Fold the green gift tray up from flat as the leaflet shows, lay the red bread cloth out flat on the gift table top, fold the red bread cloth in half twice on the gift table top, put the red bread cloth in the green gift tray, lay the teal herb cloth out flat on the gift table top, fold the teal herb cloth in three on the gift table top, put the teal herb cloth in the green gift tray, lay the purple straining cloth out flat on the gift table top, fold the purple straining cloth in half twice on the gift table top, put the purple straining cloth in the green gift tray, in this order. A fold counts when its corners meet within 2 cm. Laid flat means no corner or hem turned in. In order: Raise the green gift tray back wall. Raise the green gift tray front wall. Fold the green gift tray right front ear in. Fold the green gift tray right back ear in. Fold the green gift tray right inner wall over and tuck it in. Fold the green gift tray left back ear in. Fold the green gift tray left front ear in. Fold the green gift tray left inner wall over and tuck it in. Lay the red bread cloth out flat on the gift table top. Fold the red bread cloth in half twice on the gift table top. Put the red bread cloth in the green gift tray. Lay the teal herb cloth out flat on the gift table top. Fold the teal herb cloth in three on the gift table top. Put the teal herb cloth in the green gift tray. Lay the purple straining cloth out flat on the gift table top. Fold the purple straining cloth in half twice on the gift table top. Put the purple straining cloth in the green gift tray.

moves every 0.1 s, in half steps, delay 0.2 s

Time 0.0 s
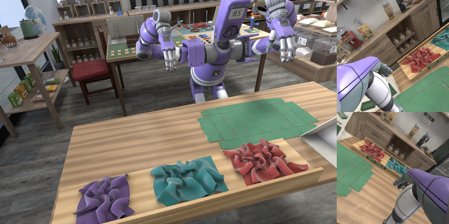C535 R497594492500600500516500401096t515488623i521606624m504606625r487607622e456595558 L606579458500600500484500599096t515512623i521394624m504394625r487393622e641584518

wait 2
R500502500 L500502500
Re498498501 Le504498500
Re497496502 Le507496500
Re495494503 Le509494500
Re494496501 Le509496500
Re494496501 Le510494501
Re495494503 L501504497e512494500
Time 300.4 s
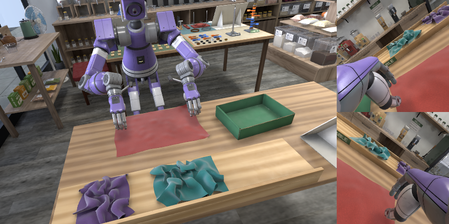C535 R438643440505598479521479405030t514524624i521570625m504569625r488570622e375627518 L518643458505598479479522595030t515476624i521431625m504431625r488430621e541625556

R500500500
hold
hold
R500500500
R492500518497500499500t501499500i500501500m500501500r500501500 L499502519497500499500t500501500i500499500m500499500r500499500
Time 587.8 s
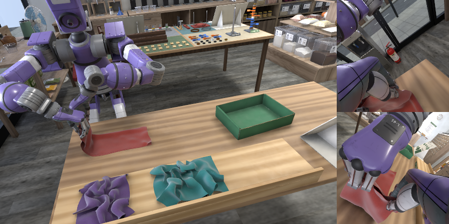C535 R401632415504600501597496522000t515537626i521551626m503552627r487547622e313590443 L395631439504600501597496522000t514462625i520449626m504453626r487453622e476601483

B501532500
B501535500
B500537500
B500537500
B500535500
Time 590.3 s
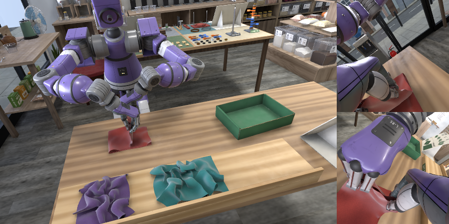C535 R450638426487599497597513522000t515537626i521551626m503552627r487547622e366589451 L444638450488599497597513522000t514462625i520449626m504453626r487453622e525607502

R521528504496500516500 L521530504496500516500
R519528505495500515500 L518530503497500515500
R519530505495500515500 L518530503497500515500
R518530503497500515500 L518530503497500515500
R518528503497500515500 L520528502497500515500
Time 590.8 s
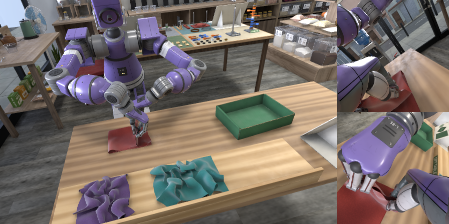C535 R455646427472596493593529521000t515537626i521551626m503552627r487547622e378589450 L449646451472596494593529521000t514462625i520449626m504453626r487453622e529614514

R515524503495500512500 L517526502496500514500
R513522502496500509500 L511522503497500511500
R511522503499500510500 L508522502498500508500
R510520501498498508500e528498505 L510520501498500508500
R507512500499498505500
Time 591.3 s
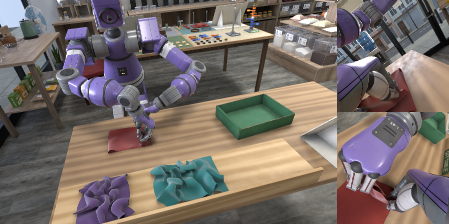C535 R459653427460591491589541520000t515537626i521551626m503552627r487547622e389590451 L453652451460591491589541520000t514462625i520449626m504453626r487453622e530619521

hold
hold
hold
L500502500
hold
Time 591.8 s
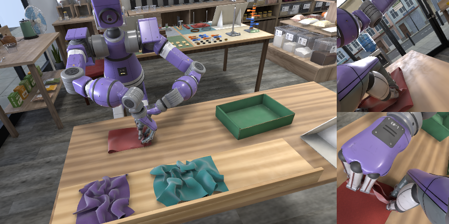C535 R460655428457590490587544521000t515537626i521551626m503552627r487547622e393590452 L454654451457590491588544520000t514462625i520449626m504453626r487453622e530621523

R503502501 L501502502
R506506503499500503500 L504506502500500504500
R512510505499500505500 L506508503499500505500
R514512504497500506500 L508510502497500506500
R513510502497500506500 L506510503500500507500
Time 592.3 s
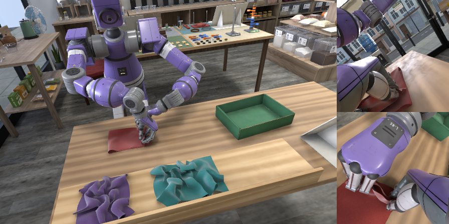C535 R461655428456589490587545520000t515537626i521551626m503552627r487547622e394590452 L454655452456589491587545520000t514462625i520449626m504453626r487453622e530621524

R511510503499500505500 L505510501500500507500
R509510504500500504500 L505508501
hold
hold
hold
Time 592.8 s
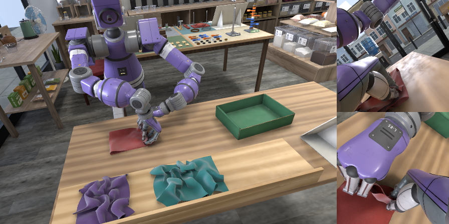C535 R463658429452587489585549520000t515537626i521551626m503552627r487547622e400591454 L456657452451587489585550519000t514462625i520449626m504453626r487453622e529624526

hold
R490482499501500497500 L488484500501500497500e505488493
R480466498501500495500 L477466499501500495500e508480486
R473456497500500493500 L474458499500500493500e508478482
R475464500501500495500 L477464499501500495500
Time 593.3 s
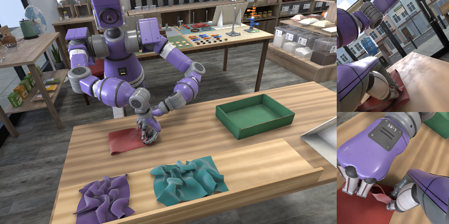C535 R462655429453587489585548520000t515537626i521551626m503552627r487547622e399590454 L454655452453587490585549519000t514462625i520449626m504453626r487453622e529623526

R488484502 L489484501
R502506503499500503500 L500506504499500503500
R507518505499500505500 L506518503499500505500
R509518504500500504500 L508520502499500505500
R509520504500500504500 L506520503499500505500
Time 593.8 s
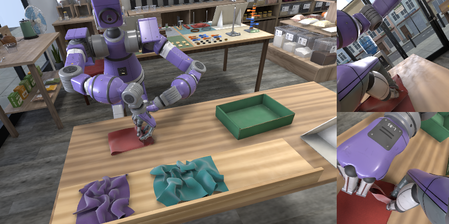C535 R459651429454588489586547520000t515537626i521551626m503552627r487547622e392587452 L451651453454588490586547520000t514462625i520449626m504453626r487453622e530620523

R509522504499500505500 L509522504
R511524503499500505500 L511522503500500504500
R510522501 L511520503500500504500
R507512500498500501500 L505512501499500503500
hold
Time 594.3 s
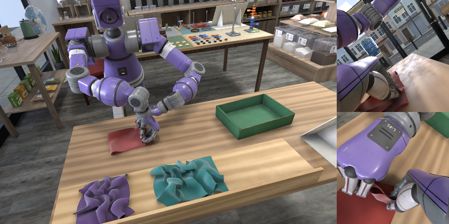C535 R461657430450586489584551520000t515537626i521551626m503552627r487547622e398590453 L454657454450586489584551519000t514462625i520449626m504453626r487453622e529623526

R500500500
hold
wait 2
R500498500503500489500t502523491m501492496r500501500 L504498500503500489500t503479492m501505497r500499500
R503496501504500479500t501518494i499491497m501494497r500502500 L506498499504500479500t502484495i500508497m501503498r500498500
R502496499507500475500t500505497i499502499m501503498r500508500 L506496499504500475500t501496498i501498499m500494499r500492500
